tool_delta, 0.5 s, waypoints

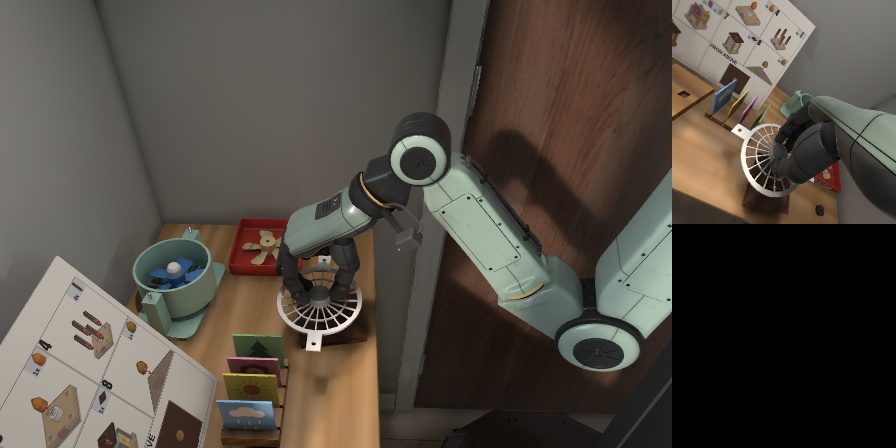R -26 542 487, 0 100 -1, -100 0 7, 23, tips 20 34 149, 31 77 150, 8 76 149, -13 51 69. Base. Camera 1426, 0 65 76, 100 0 0

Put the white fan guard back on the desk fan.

R433690489500499509485t501506499i499495499m500498499r500500500 B500500500
